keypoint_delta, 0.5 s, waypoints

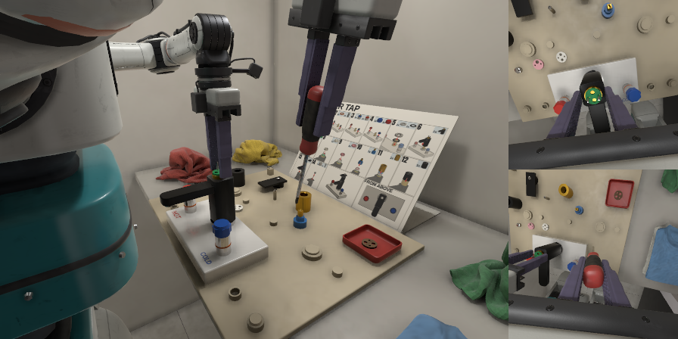R 85 80 389, -11 98 18, 52 21 -83, 29. L -77 204 536, 0 100 0, 49 0 -87, 44. Base. Camera 382, -1 36 93, 100 2 0

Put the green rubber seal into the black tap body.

R500500500515505476485494523 L501482500500500500500500500 B500500500
